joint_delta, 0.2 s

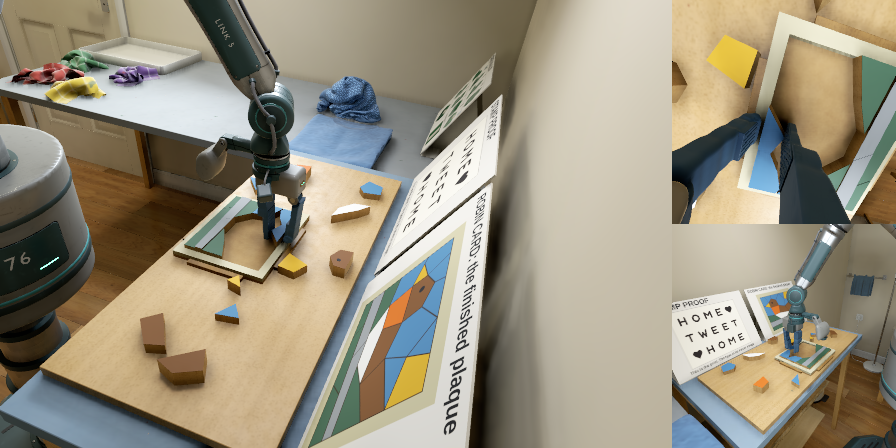R joints -38 43 108 0 28 -65, 443 326 41, 1 0 -100, -97 -24 -1, 30. Torso joints 255. Camera 887 -199 554, -41 71 -58, 83 55 9

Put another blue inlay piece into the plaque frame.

R499494503499502502500
